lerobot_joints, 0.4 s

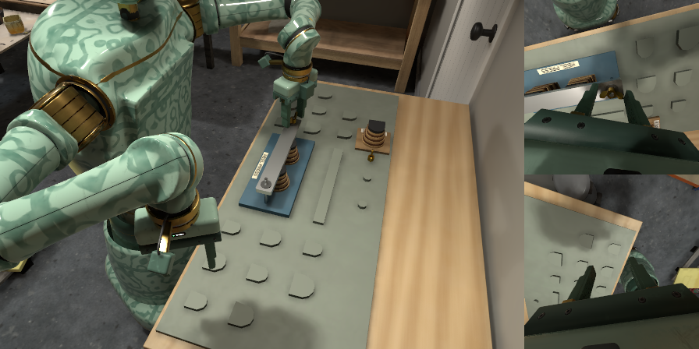R joints 141 81 -111 120 -122 128 -126, 398 -390 162, 0 0 -100, -87 -49 0, 60. L joints 105 34 -85 116 135 -117 -84, 439 115 101, -1 0 -100, 42 91 0, 47. Torso joints 237. Base. Camera 613 -673 686, -22 68 -70, 95 31 0
{"right_j1.pos": 141.0, "right_j2.pos": 81.1, "right_j3.pos": -111.0, "right_j4.pos": 120.0, "right_j5.pos": -121.8, "right_j6.pos": 127.6, "right_j7.pos": -125.8, "right_grip.pos": 54, "left_j1.pos": 105.1, "left_j2.pos": 34.4, "left_j3.pos": -84.5, "left_j4.pos": 115.9, "left_j5.pos": 134.7, "left_j6.pos": -117.3, "left_j7.pos": -83.9, "left_grip.pos": 43, "t1.pos": 237.2, "forward.pos": 0.0, "left.pos": 0.0, "turn_left.pos": 0.0}

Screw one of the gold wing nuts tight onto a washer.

{"right_j1.pos": 141.1, "right_j2.pos": 81.1, "right_j3.pos": -110.9, "right_j4.pos": 120.0, "right_j5.pos": -121.8, "right_j6.pos": 127.6, "right_j7.pos": -125.8, "right_grip.pos": 54, "left_j1.pos": 112.6, "left_j2.pos": 34.6, "left_j3.pos": -93.1, "left_j4.pos": 116.1, "left_j5.pos": 133.4, "left_j6.pos": -107.6, "left_j7.pos": -41.8, "left_grip.pos": 43, "t1.pos": 237.1, "forward.pos": 0.0, "left.pos": 0.1, "turn_left.pos": 0.0}
